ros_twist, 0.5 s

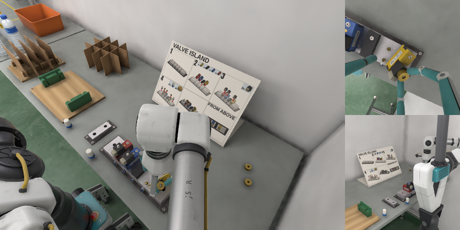R 298 -359 106, 0 0 -100, -5 -100 0, 57, tips 0 -69 200, 12 10 200, -19 6 202. Base. Camera 134 -532 696, 51 42 -75, 65 -76 2

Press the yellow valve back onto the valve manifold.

twist: {linear: {x: 0.005, y: 0.012, z: 0.003}, angular: {x: 0.00, y: 0.00, z: 0.00}}
gripper: {position: 0.042}
thumb: {thumb_x: 0.000, thumb_y: 0.000, thumb_z: 0.000}
index: {index_x: 0.000, index_y: 0.000, index_z: 0.000}
middle: {middle_x: 0.000, middle_y: 0.000, middle_z: 0.000}
cmd_vel: {linear: {x: 0.000, y: 0.000}, angular: {z: 0.000}}
